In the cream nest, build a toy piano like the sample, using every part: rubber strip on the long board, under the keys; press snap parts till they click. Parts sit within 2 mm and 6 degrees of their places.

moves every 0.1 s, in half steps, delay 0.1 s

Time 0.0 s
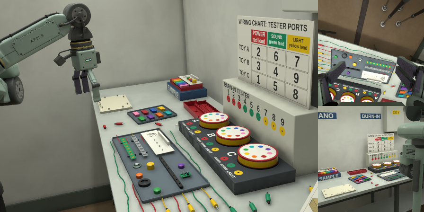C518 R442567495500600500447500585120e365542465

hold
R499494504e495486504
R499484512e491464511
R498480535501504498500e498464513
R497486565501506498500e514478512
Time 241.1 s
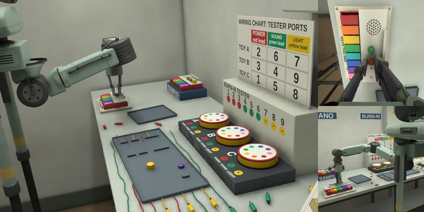C518 R434611664500600500597500525018e459547578

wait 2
R501502498
R503506499
R502508501
R500510500
R498512499
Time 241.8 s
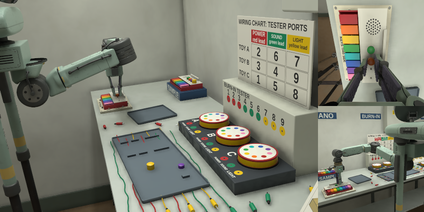C518 R434612665500600500597500525018e459547578

R500514500
R500512500
R500510500
hold
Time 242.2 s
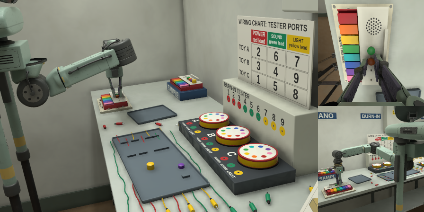C518 R434613664500600500597500525018e460548578

hold
R500506500
R500502500
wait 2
R500502500500500500515
R500502500500500500507
hold
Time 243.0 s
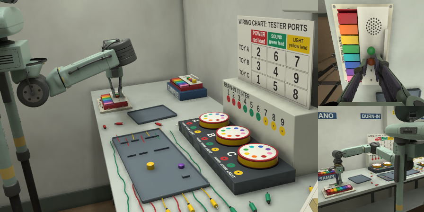C518 R434614664500600500597500525025e460548578

hold
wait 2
R500488500
R500476500
R501470498
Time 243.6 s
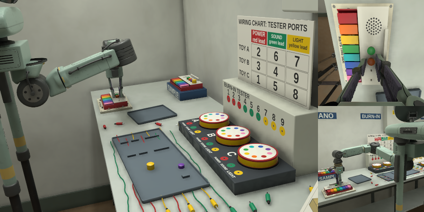C518 R434611664500600500597500525025e459547578

R503474495
R509484479
R517494456
R532500423
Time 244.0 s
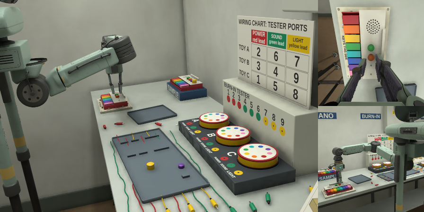C518 R436608660500600500597500525025e460545573

R542502398500498500500
R548500381
R552500376
R553500374e505508366
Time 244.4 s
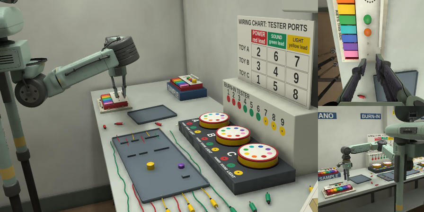C518 R444608640500600501597499526025e465544548

R550502375
R551500373497498501500
R552500371
R552500376
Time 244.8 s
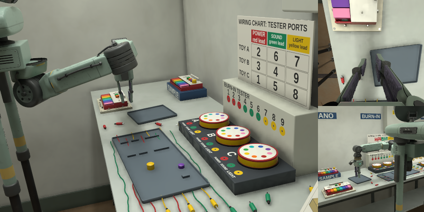C518 R455608614500600501596499527025e462546520

R552502376
R554500372
R551500373
R551500373
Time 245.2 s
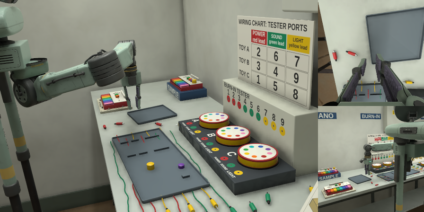C518 R465608589500600501596500527025e451549496

R551500373498498499500
R552500376
R552500376
R553500374
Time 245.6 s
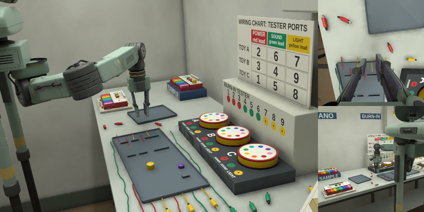C518 R476608562500600501596499528025e436553478

R552500376499498502500
R553500374
R554502372
R552500376
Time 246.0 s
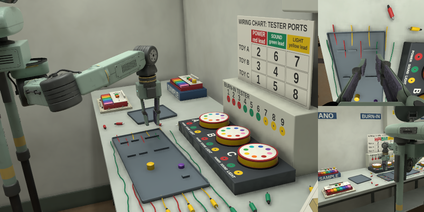C518 R487608536499600501596500529025e425556469

R550500375
R552500376e478516486
R552502376498498499500e487512491
R552502376e493508496
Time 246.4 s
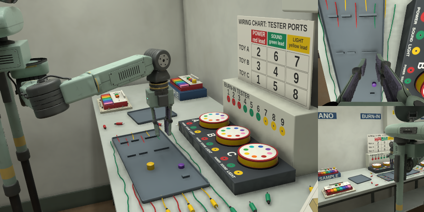C518 R499608507499600501596501529025e420559466

R549504379
R542520401
R532538430
R520542463
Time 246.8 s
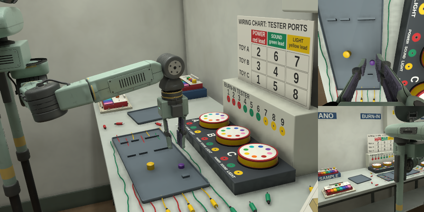C518 R506611488499600501595501530025e420562466

R510534485
R504518498
hold
hold
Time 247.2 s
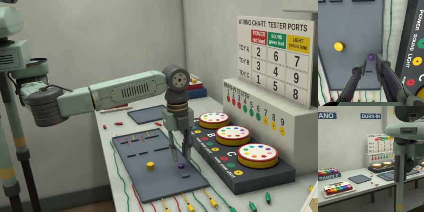C518 R508616484500600500595500530025e420564465

hold
hold
R499510502500500500504
R499520502
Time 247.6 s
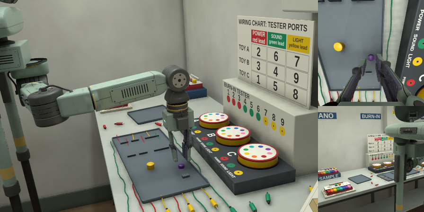C518 R508617484500600500595500530025e420564465

R499528502
R502524501
R502518501
R500512500
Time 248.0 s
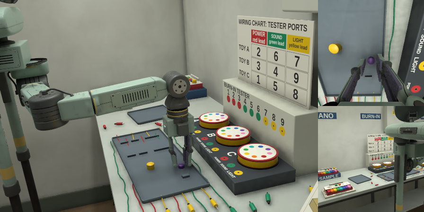C518 R508622485500600500595500530029e420566465

hold
hold
R500500500500500500481
hold
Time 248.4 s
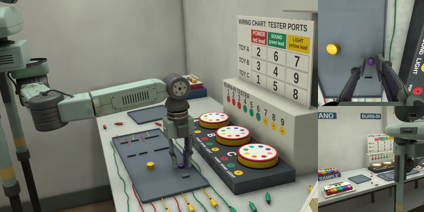C518 R508623484500600500595500530028e420567465

hold
hold
hold
hold
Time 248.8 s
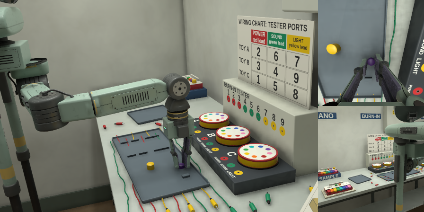C518 R508623484500600500595500530018e420567465

hold
hold
hold
hold
R500484500
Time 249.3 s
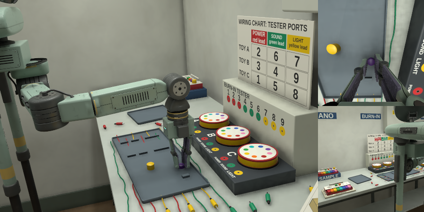C518 R508623484500600500595500530018e420567465

R500466500
R500454500
R500454500
R500470500
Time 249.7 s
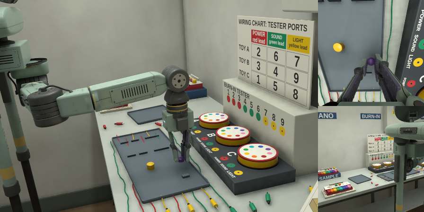C518 R508615484500600500596500530018e420563465

hold
hold
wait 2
R497488508
R492478519
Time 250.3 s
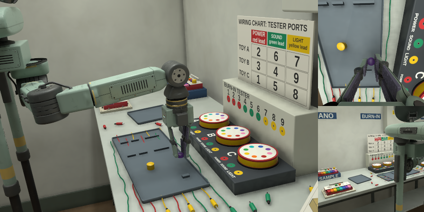C518 R508613485500600500596500530018e420561466

R481478547
R468486577
R457494604
R451498621
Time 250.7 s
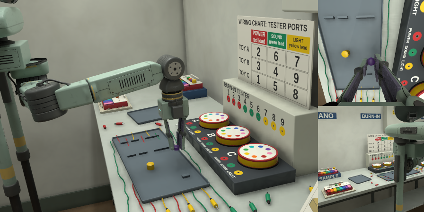C518 R503609496500600500596500530018e419559465

R448500629
R447500630502502501500
R448500629
R447500630e539496524
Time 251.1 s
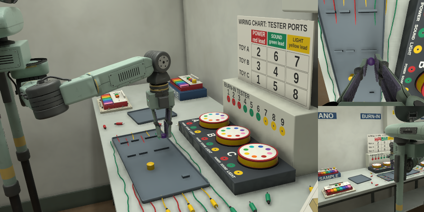C518 R492609522500600499596500529018e422557467

R447500630e548498529
R449500627
R448500629502502501500
R448500629
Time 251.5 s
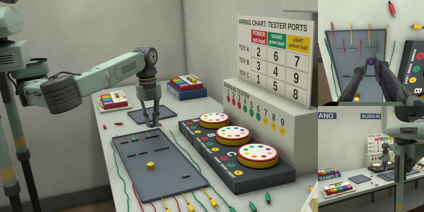C518 R480609552500600499596500528018e433555475

R448500629
R447500626
R449500627
R448500629
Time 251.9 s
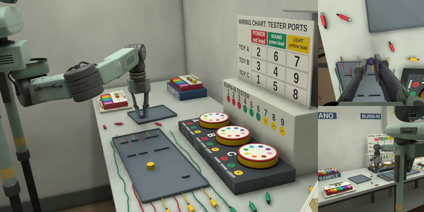C518 R470609575500600499596500528018e448551491

R448500629
R447500630502502501500
R448500629
R449500627
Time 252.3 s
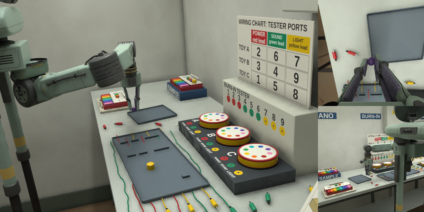C518 R458609604499600499596501527018e460548515

R447500626
R448498624501502498500
R448498629
R450500625
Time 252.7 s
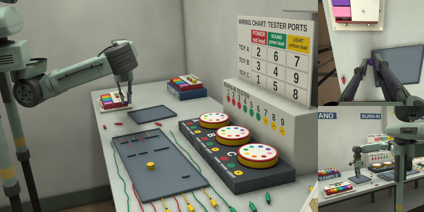C518 R447609631500600499597500526018e465545543

R449500623e495508626
R454500616
R463500591
R477500559
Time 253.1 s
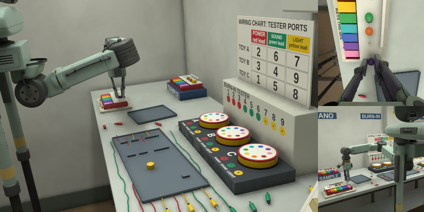C518 R438609652500600499597500526018e462546567

R490506529
R498510511
R502508501
hold
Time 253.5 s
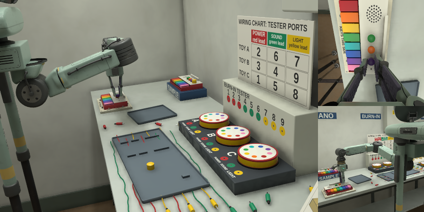C518 R436610658500600500597500526018e462547571

hold
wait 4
R500504500
R500506500
R498510499
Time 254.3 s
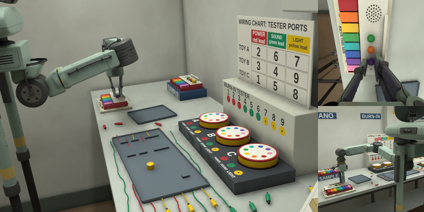C518 R436611657500600500597500526018e462547571

R498510499
R500512500
R502512501
R500512500
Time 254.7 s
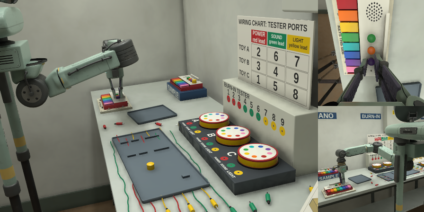C518 R436613657500600500597500526018e462548571

R500510500
hold
hold
R500506500
R500504500
R500502500
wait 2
R500502500500502500515
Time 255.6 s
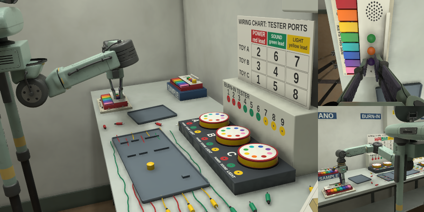C518 R436613657500600500597500526018e462548571

R500502500500502500507
R500502500500500500500
hold
hold
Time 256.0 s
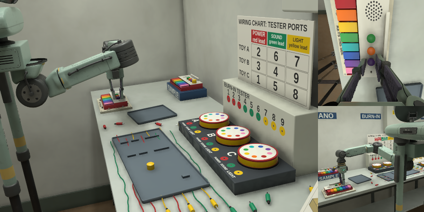C518 R436614657500600500597500526025e462548571

hold
R500488500
R500476500
R501470498
R502476494500500500508
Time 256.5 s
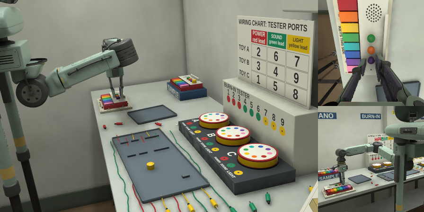C518 R436610657500600500597500526025e462547571

R506486480
R512494457
R522500423
R530500395
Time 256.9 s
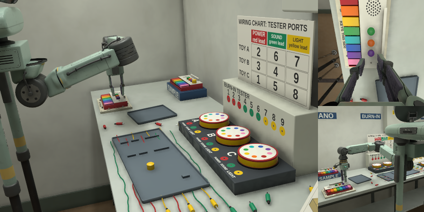C518 R439608646500600500597500526033e463545562

R533500378
R535500372
R536500370
R536500367
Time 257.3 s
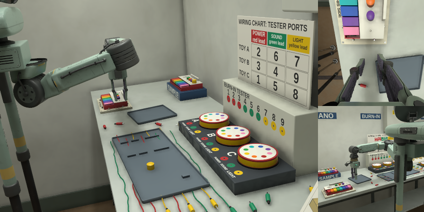C518 R446608620501600501597499526033e464545534

R535500369
R535502372
R537502369e450524366
R535500372
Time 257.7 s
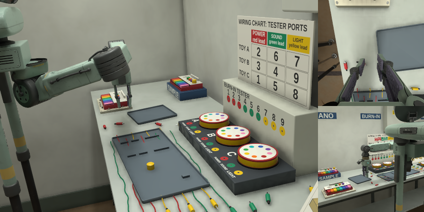C518 R454608593500600501597499526033e456548505

R536500370
R537500369
R537500369
R537500369
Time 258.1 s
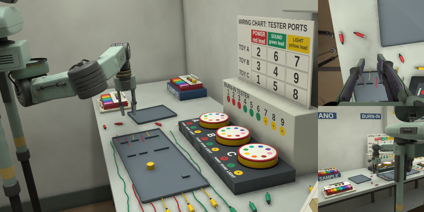C518 R461608566500600501597500526033e440553481

R537500369
R537500369
R536500370
R537500369
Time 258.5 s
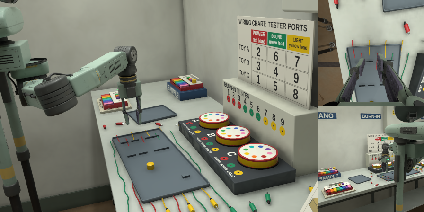C518 R468608543500600501597500526033e421558466

R537500369
R535502372e430498472
R536502370e434478480
R538500367
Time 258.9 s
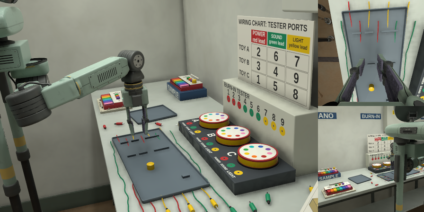C518 R475608516500600501597500526033e405559460

R537498373
R534502381
R527518398
R521532425
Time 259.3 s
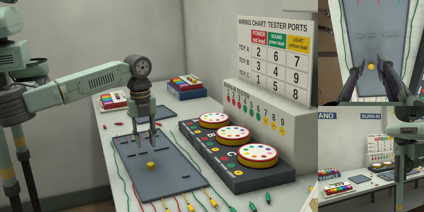C518 R482609492500600501597500526033e399560458

R513534458
R507530483
R502518497
R502506501
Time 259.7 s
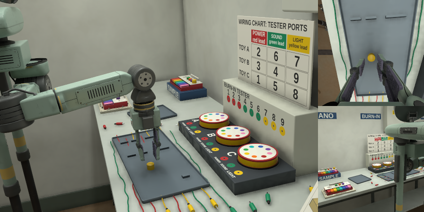C518 R484615486500600500597500526033e398563457

hold
R501500503500498500500
hold
hold
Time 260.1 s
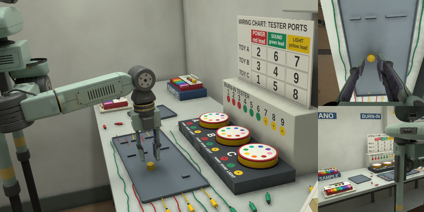C518 R484615486500600500596500526033e398563457

hold
R500510500
R500520500
R500526500
R500526500
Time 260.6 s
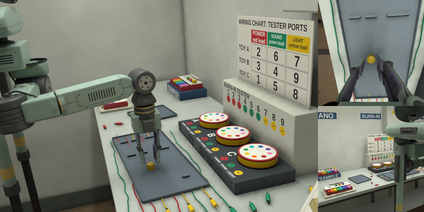C518 R484619486500600500596500526033e398565457

R500518500
R500512500
hold
hold
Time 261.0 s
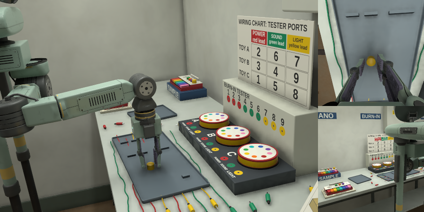C518 R484621486500600500596500526033e398566457

R500500500500500500482
hold
hold
hold
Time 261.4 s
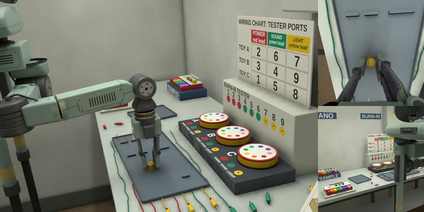C518 R484621486500600500596500526023e398566457

hold
hold
R500500500500500500492
hold
